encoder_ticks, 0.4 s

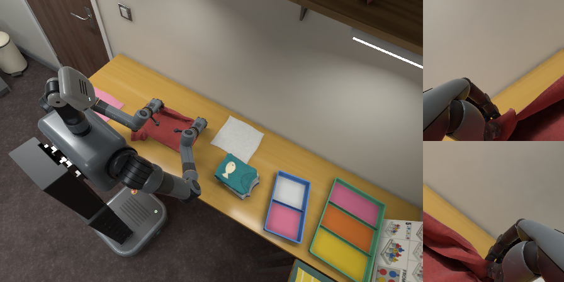R joints 24 35 -60 81 -37 -35 94, 627 -89 865, 45 8 -89, 88 15 46, 0, tips 16 45 120, 24 57 124, 6 58 124, -13 52 121. L joints 23 47 -73 101 -30 -74 110, 542 168 882, 44 14 -89, -85 -28 -46, 0, tips 16 -43 121, 25 -59 125, 6 -59 125, -13 -52 121. Torso joints 768. Base. Camera -64 -559 2115, 45 24 -86, 63 -77 11
2322,2445,1362,2968,1633,1652,3122,0,16,45,120,24,57,124,6,58,124,-13,52,121,2311,2578,1222,3202,1704,1205,3296,0,16,-43,121,25,-59,125,6,-59,125,-13,-52,121,768,0,0,2048

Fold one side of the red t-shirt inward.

2278,2428,1397,2938,1466,1684,3230,0,21,70,106,22,36,114,6,47,119,-13,51,121,2276,2528,1196,3150,1609,1141,3360,0,22,-73,105,23,-35,115,6,-46,119,-13,-52,121,768,0,0,2048
